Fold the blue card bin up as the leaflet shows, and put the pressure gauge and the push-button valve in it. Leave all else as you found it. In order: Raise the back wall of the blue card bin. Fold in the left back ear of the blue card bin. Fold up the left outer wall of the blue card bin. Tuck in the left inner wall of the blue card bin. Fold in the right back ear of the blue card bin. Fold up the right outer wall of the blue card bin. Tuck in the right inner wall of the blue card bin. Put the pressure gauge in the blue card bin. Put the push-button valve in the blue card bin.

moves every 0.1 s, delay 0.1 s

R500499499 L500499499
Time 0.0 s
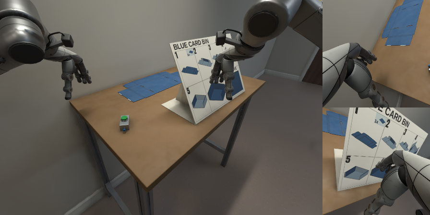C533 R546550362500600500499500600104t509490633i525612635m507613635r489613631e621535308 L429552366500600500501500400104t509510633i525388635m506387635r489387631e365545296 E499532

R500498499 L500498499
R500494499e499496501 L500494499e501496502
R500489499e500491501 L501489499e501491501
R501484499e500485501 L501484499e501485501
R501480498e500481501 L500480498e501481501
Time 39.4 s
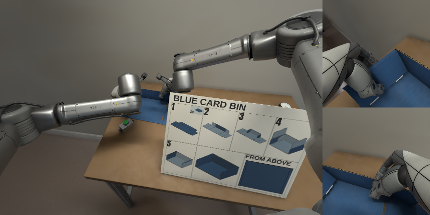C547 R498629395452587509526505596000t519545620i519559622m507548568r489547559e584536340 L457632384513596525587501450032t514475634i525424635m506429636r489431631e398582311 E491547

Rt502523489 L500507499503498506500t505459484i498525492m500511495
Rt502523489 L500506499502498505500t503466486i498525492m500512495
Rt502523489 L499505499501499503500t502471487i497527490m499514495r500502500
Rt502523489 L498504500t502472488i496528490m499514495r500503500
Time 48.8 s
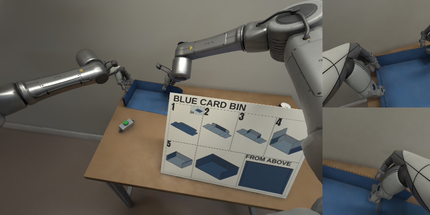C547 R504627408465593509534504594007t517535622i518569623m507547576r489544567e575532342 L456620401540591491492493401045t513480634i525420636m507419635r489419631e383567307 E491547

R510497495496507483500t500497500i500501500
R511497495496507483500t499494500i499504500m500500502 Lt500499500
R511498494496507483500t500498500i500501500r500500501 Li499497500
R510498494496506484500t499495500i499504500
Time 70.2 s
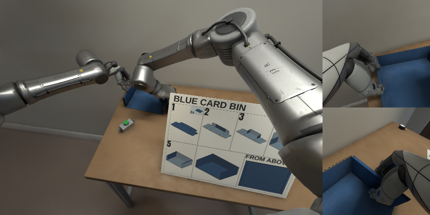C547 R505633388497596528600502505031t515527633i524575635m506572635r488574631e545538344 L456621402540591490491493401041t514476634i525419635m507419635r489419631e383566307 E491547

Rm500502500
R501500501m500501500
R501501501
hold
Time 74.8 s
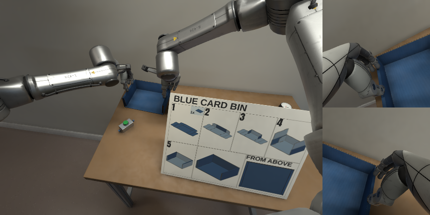C547 R505614388488599503541502591053t513516635i524586636m507585636r489585631e568513338 L457616400512599497492498400048t513482634i525417635m507417635r489416631e387559310 E491547

Ri501500500
hold
hold
hold
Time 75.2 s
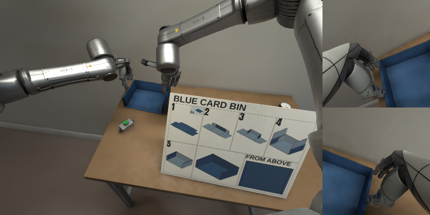C547 R505611388488599503541502591054t513516634i525586636m507586636r489586631e568512337 L457613400512599497492498400053t513484634i525414635m507414635r489414631e387557311 E491547

hold
R500498498 L501498498
R500498497
L500499499
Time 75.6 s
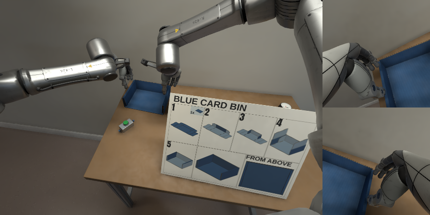C547 R505611388488599503541502591054t513516634i525586636m507586636r489586631e568512337 L457613400512599497492498400053t513484634i525414635m507414635r489414631e387557311 E491547

L500499499
hold
hold
R515500497500502500500 L501501487501495500500m500501500
R532501496500504499500i500501500m500501500r500501500 L501502475501489499500i500501500
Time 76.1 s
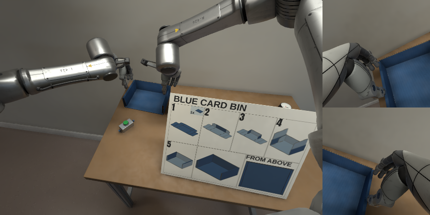C547 R505611388488599503541502591054t513516634i525586636m507586636r489586631e570511337 L457613400512599497493498400053t513484634i525414635m507414635r489414631e386558310 E491547

R547502496499506499500e528497493 L502503465501485498500
R553503496499507499500t500499500r500501500 L502503461501483497500t500499500r500501500
R557503496499507499500 L502504459501481497500e491513491
R558504496499507498500m500501500r500501500 L502505459501481498500e494512493
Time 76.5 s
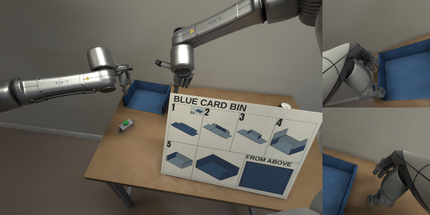C547 R528613386490599503550502586055t513515634i525587636m507587636r489587631e583510333 L458614384516599503518500402052t513483634i525415635m507415635r489415631e381563305 E491547

R557503496499507498500 L503506458501481498500t500499500i500501500m500501500e497513495
R557503495499507499500t500499500i500501500r500501500 L503506457501480498500t500499500r500501500
R556503495499507499500 L502509458500480498500t500495499i499502500m500501500
R555503496499507498500t500499500m500501500r500501500 L502512461500481498500t500499500i500501500m500501500
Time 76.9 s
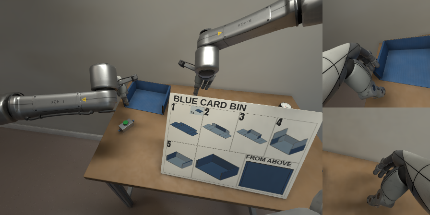C547 R548614385491600503557503582057t513515634i525587636m507587636r489588631e599510326 L459616370517598510542502409050t513483634i525416635m507416635r489415631e379569303 E491547

R555504496500508498500e527502484 L502518463500481498500
R555504496500508498500t500499500i500501500r500501500e526502483 L502520465500482498500t500501500r500501500
R555503496499507499500 L502518470500484498500
R556503495499507499500t500499500m500501500r500501500e533512478 L501515476500487499500
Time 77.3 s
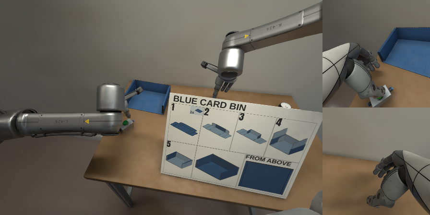C547 R571616384493600503566502575058t513514634i525588636m507588635r489589631e611511317 L459622356518597515563500423048t513481634i525417635m507417635r489416631e382579302 E491547

R557503495499507498500e531514478 L501509486500493500500
R557503496499508498500t500499500i500501500r500501500e526510479
R556502496500508498500e522508480
R555502495500507498500t500499500i500501500m500501500r500501500e519507481 L498500499
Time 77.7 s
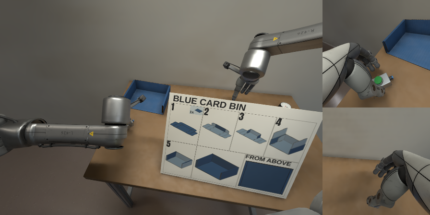C547 R597618382495600502574502567060t512513634i525589636m507589635r489590631e623515308 L460626352517597517570500429048t513481634i525417635m507417635r489416631e384583302 E491547

R554502495500507498500e520511480
R554502496499507499500t500499500i500501500
R555503496499507499500
R555503496500507499500t500499500i500501500m500501500r500501500
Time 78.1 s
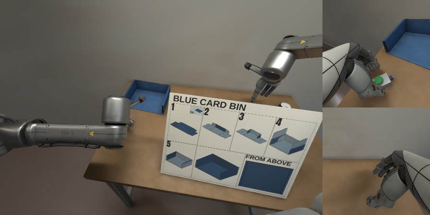C547 R618619381497600501580502560061t512512634i525589636m507590635r489590631e631519299 L460626352517597517570500428048t513481634i525417635m507417635r489416631e384583302 E491547

R556502496500507498500
R556502495500507498500t500499500i500501500r500501500
R552504496500507498500
R547507496500507498500
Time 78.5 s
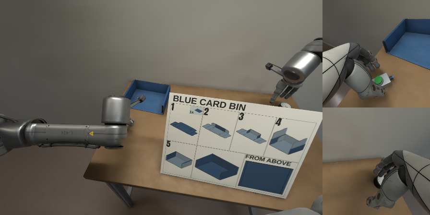C547 R641621380498600500585501552063t512511634i525590636m507590635r489591631e635522294 L459626352517597517570500429048t513481634i525417635m507417635r489416631e383583302 E491547

R535511497500506499500e498507507
R521513497500505499500
R508507499
R502502499
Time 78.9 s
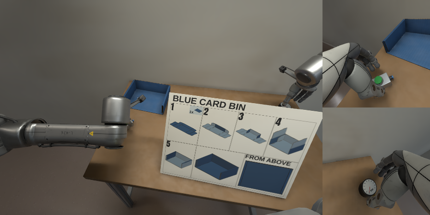C547 R654626379499600500589501545063t512511634i525591636m507590635r489591631e635524296 L459626352517597517570500429048t513481634i525417635m507417635r489416631e383583302 E491547

hold
hold
hold
hold
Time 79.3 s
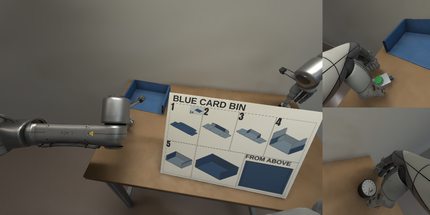C547 R654626379500600500589500545063t512511634i525591636m507590635r489591631e635524296 L459626352517597517570500429048t513481634i525417635m507417635r489416631e383583302 E491547

R498498499
R497498500 L498500500
hold
R499498499
hold
